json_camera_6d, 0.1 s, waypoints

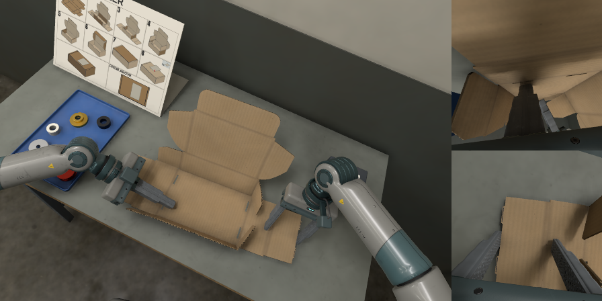R 161 225 812, -31 67 68, -91 -41 -1, 85. L -156 146 806, 74 53 40, 30 -81 51, 0. Camera 806, 14 -49 -86
{"right": {"position": [0.161, 0.225, 0.812], "rotation": [-0.270, 0.623, -0.734, -0.913, -0.407, -0.010], "gripper": 0.085}, "left": {"position": [-0.156, 0.146, 0.806], "rotation": [-0.596, 0.253, 0.762, 0.305, -0.807, 0.506], "gripper": 0.000}}

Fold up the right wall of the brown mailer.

{"right": {"position": [0.158, 0.222, 0.813], "rotation": [-0.239, 0.567, -0.788, -0.908, -0.419, -0.026], "gripper": 0.084}, "left": {"position": [-0.160, 0.156, 0.821], "rotation": [-0.628, 0.239, 0.741, 0.305, -0.800, 0.517], "gripper": 0.000}}
